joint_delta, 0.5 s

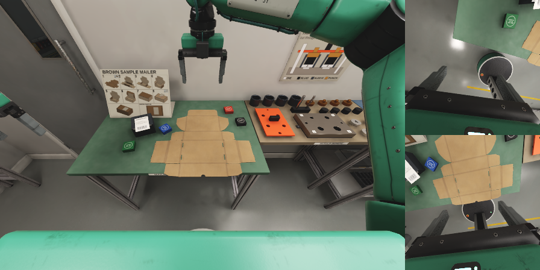R joints 117 15 -93 83 -65 97 -111, 574 3 405, 0 0 -100, 0 -100 0, 110. L joints 25 99 -13 106 106 -101 20, 416 568 306, -4 -7 -100, 10 -99 6, 110. Torso joints 686. Base. Head 0 48. Camera 133 3 615, 67 0 -74, 0 -100 0

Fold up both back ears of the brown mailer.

R500501500500500500500500 L676330302481445509589500 B500500500
